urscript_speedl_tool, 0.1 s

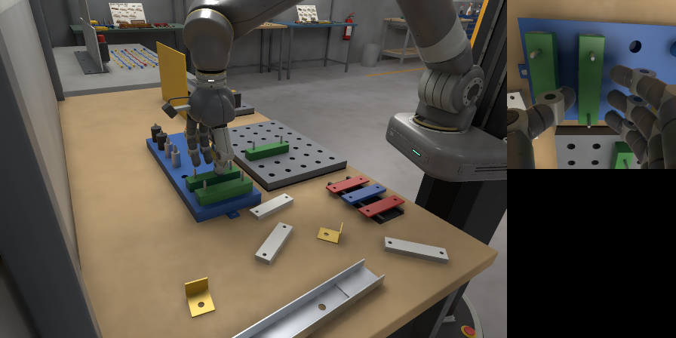R -82 335 639, -2 100 5, -50 -5 86, 36, tips 0 -30 176, 30 29 179, 0 29 178, -30 28 178. Base. Camera 1282, 1 48 87, 100 -3 0

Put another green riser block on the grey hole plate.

speedl(in_tool([0.001, -0.006, 0.104, 0.06, -0.01, 0.01]), a=5)
rq_move(195)
set_thumb([0.000, 0.000, 0.000])
set_index([0.000, 0.000, 0.000])
set_middle([0.000, 0.000, 0.000])
set_ring([0.000, 0.000, 0.000])
set_base([0.000, 0.000, 0.00])
